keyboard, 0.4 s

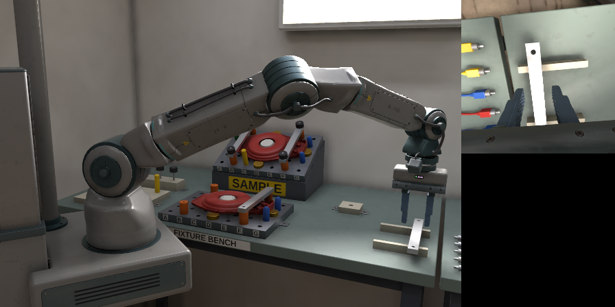R 428 376 1000, 0 100 0, -90 0 44, 38. Base. Camera 455, 0 22 98, 100 0 0

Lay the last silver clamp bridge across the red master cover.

> d2 f7 s1
